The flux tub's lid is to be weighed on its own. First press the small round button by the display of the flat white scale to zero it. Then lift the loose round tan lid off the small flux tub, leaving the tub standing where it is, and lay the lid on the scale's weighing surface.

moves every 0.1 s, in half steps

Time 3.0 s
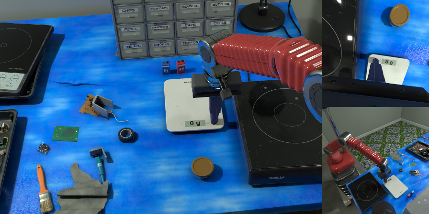C548 R522759463500600506400500496000

R498492498
R500494498
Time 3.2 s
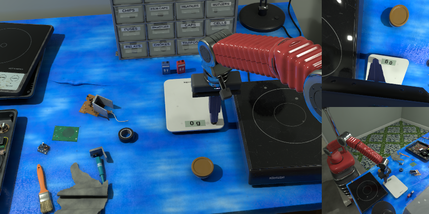C548 R522758463500600506400500496000

hold
hold
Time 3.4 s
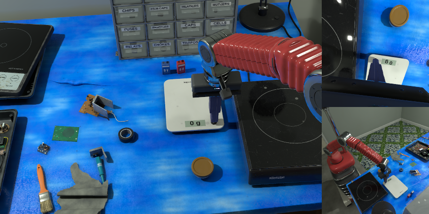C548 R522759463500600506400500496000

hold
R500500498
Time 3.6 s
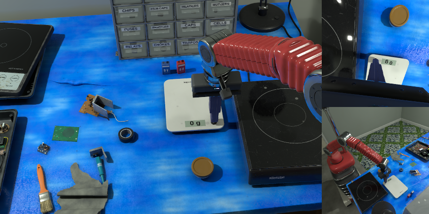C548 R522759463500600506400500496000

R500506500
R500508500
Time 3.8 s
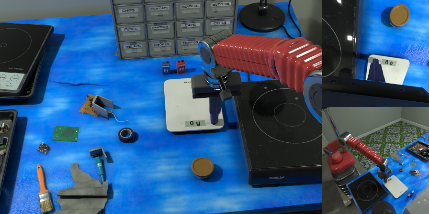C548 R522759463500600506400500496000

R500508498
R498506498
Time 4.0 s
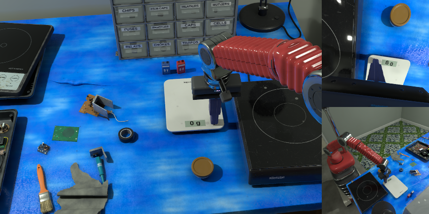C548 R522761462500600506400500496000

R498504500
R500502500
